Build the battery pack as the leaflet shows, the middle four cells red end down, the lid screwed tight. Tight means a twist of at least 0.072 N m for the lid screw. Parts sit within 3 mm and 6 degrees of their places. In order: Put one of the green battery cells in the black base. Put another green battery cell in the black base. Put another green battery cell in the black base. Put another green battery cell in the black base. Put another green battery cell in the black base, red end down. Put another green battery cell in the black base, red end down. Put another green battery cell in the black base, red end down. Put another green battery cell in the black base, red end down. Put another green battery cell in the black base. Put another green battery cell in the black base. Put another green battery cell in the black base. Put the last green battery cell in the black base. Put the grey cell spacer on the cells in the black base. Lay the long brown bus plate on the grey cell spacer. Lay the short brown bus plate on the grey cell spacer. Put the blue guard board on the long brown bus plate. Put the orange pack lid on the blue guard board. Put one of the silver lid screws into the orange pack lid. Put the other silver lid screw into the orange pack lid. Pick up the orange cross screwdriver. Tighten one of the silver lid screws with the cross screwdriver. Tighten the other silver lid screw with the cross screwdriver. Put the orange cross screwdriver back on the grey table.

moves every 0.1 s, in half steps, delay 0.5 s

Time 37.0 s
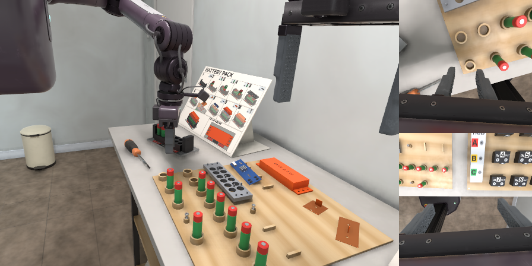C520 R532514313500600500551500414110e485427256 L482571415500600500500500400036e435471466

hold
hold
hold
L498516502
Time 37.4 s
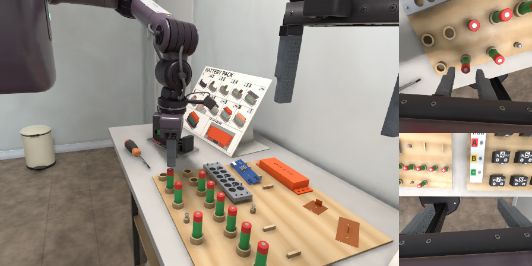C520 R532514313500600500551500414110e485427256 L485571398500600500500500400036e448473456

L498534502
L498540502
L496534504
L496520502
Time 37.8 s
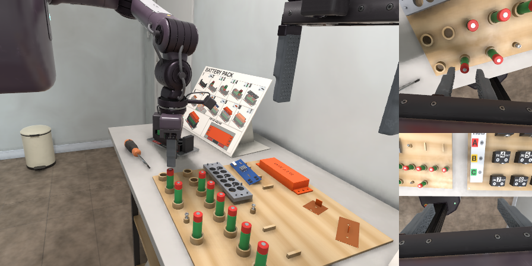C520 R532514313500600500551500414110e485427256 L485571399500600500500500400036e449473455

hold
hold
L498498502500500500464
hold
